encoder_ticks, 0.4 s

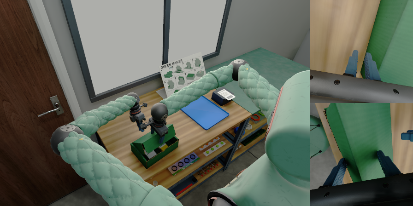R joints 86 32 -100 120 75 -80 -3, 623 -5 154, 10 1 -100, 99 6 10, 68. L joints 87 21 -109 82 110 -80 -30, 778 6 74, -38 -3 -93, -92 -6 38, 16. Torso joints 759. Base. Camera 50 389 1022, 62 -41 -66, -56 -83 0
3030,2413,906,3416,2899,1133,2009,68,3036,2290,811,2979,3297,1142,1703,16,759,0,0,2048

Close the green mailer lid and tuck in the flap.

3029,2413,905,3415,2898,1134,2009,68,3026,2279,808,2970,3289,1147,1703,16,760,0,0,2048
